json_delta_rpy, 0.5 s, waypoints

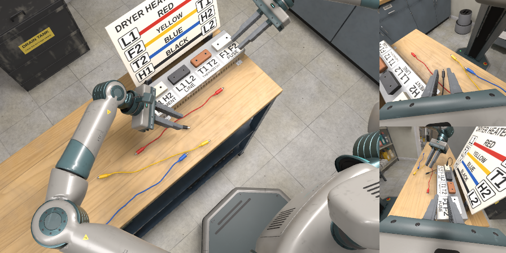R 596 -314 112, 15 83 -53, 98 -18 0, 28. L 537 15 64, -47 -48 -74, -72 69 0, 27. Base. Camera 248 229 1008, 25 -23 -94, -68 -73 0

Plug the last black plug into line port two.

{"right": {"position": {"x": -0.2, "y": -0.1, "z": 0.1}, "rotation": {"roll": -0.2, "pitch": -0.1, "yaw": 0.1}}, "left": {"position": {"x": -4.2, "y": -6.0, "z": -45.5}, "rotation": {"roll": -1.9, "pitch": 1.6, "yaw": -0.5}, "grip": 0.22}, "base": {"forward": 0.0, "left": 0.1, "turn_left": 0.0}}
